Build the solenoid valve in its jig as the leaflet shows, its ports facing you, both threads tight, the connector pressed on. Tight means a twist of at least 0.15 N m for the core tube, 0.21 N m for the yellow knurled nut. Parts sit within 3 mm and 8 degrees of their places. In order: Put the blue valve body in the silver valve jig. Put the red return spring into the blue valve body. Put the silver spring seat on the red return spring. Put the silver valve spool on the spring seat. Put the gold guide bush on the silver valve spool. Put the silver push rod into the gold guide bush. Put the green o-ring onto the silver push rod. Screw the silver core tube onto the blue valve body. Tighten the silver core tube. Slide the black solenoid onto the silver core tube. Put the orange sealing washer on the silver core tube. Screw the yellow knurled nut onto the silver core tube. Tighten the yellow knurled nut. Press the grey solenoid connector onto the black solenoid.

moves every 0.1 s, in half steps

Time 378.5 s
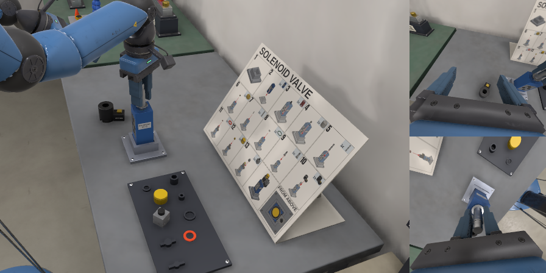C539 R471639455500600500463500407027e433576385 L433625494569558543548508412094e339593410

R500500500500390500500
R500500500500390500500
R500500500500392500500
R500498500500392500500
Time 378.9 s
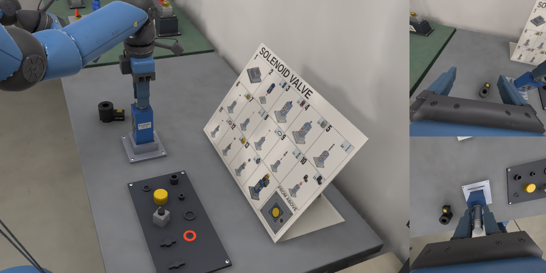C539 R471639455500600500544500410027e433575385 L433625494569558543548508412094e339593410

R500498500500398500500
R500500500500436500500
hold
hold
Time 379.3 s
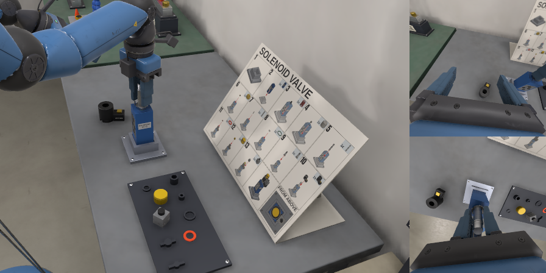C539 R471639455500600500575500433027e433575385 L433625494569558543548508412094e339593410

R500498498500500500472
hold
hold
R498500500
hold
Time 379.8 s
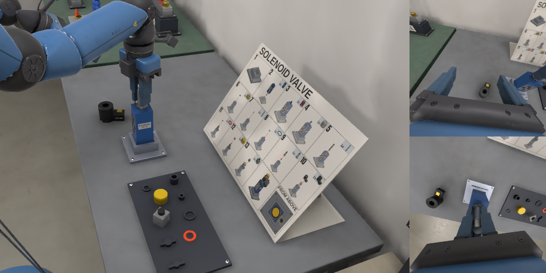C539 R471639455500600500575500434018e433576385 L433625494569558543548508412094e339593410

R500500500
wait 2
R500500500500546500500
R500500500500592500500
R500500500500608500500
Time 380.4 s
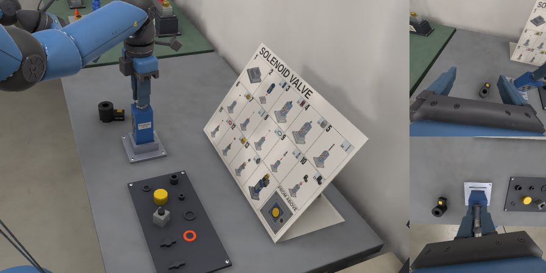C539 R471639455500600500548500412018e433576385 L433625494569558543548508412094e339593410

R500500500500610500500
R500500500500610500500
R500500500500608500500
R500500500500608500500
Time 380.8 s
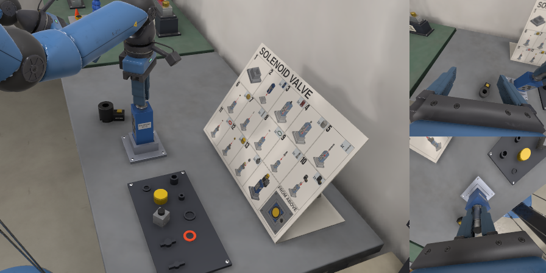C539 R471639455500600500467500405018e433576385 L433625494569558543548508412094e339593410

R500500500500610500500
R500500500500610500500
R500500500500610500500
R500500500500610500500
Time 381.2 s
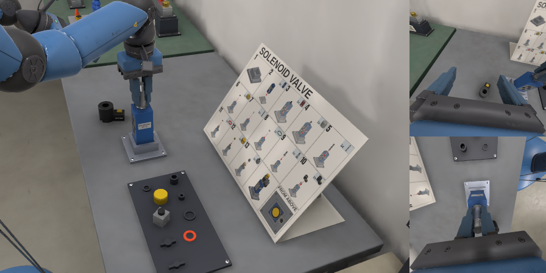C539 R471639455500600500408500461018e433576385 L433625494569558543548508412094e339593410

R500500500500608500500
R500500500500608500500
R500500500498610500500
R500500500498610500500
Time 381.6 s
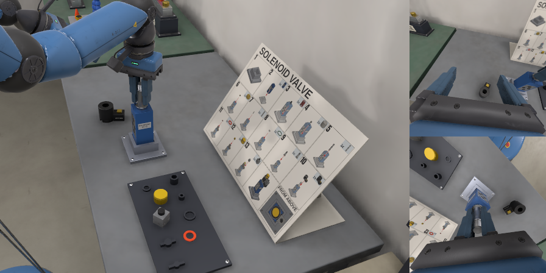C539 R471639455500600500409500541018e433576385 L433625494569558543548508412094e339593410

R500500500500610500500
R500500500498610500500
R500500500498608500500
R500500500500608500500
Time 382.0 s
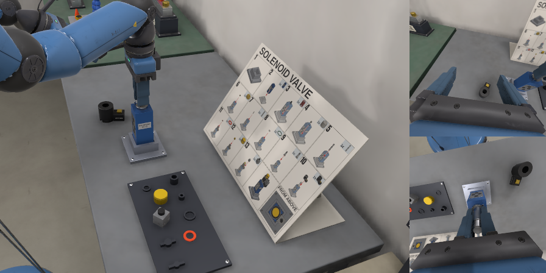C539 R471639455500600500469500595018e433576385 L433625494569558543548508412094e339593410

R500500500500610500500
R500500500500610500500
R500500500500610500500
R500500500500608500500
